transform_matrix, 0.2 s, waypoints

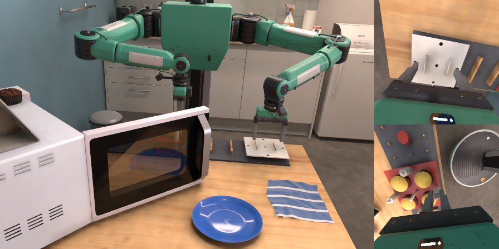R 447 -28 123, -1 0 -100, -100 0 1, 17. L 520 327 76, 1 -1 -100, 1 -100 1, 94. Base. Camera 1708 94 634, -91 -7 -41, -9 100 4
right matrix: 0.002 -1.000 -0.007 0.447 -1.000 -0.002 -0.001 -0.028 0.001 0.007 -1.000 0.123; gripper: 0.017
left matrix: 1.000 0.010 0.006 0.520 0.010 -1.000 -0.006 0.327 0.006 0.006 -1.000 0.076; gripper: 0.094
base: 0.000 0.000 0.000

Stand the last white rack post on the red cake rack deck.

right matrix: 0.013 -1.000 -0.008 0.447 -1.000 -0.013 0.005 -0.026 -0.005 0.007 -1.000 0.118; gripper: 0.000
left matrix: 1.000 0.010 0.006 0.520 0.010 -1.000 -0.006 0.327 0.006 0.006 -1.000 0.077
base: 0.000 0.001 0.000
